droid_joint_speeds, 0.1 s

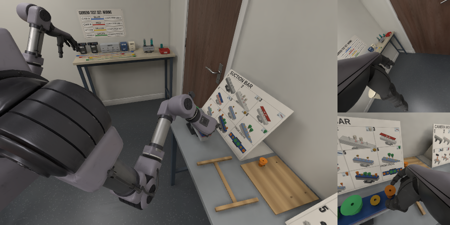R joints 10 3 106 -33 -91 97, 508 -390 120, 49 2 -87, -7 -100 -6, 26, tips 15 18 125, 23 75 125, 5 44 74, -11 40 65, -27 38 59. L joints 48 28 98 29 -108 4, 592 425 346, 0 0 -100, -100 0 0, 96, tips 15 12 123, 26 -105 124, 5 -106 125, -16 -106 122, -40 -102 103. Torso joints 516. Base. Camera -51 -409 623, 74 27 -62, 35 -94 1

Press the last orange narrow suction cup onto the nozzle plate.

[-0.17, 0.21, 0.48, 0.16, -0.15, -0.01, 0.73, 0.000, 0.000, 0.000, 0.000, 0.000, 0.000, 0.000, 0.000, 0.000, 0.000, 0.000, 0.000, 0.000, 0.000, 0.000, -0.02, 0.01, 0.03, 0.01, -0.01, 0.01, 0.00, 0.000, 0.000, 0.000, 0.000, 0.000, 0.000, 0.000, 0.000, 0.000, 0.000, 0.000, 0.000, 0.000, 0.000, 0.000, 0.000, 0.000, 0.000, 0.00]
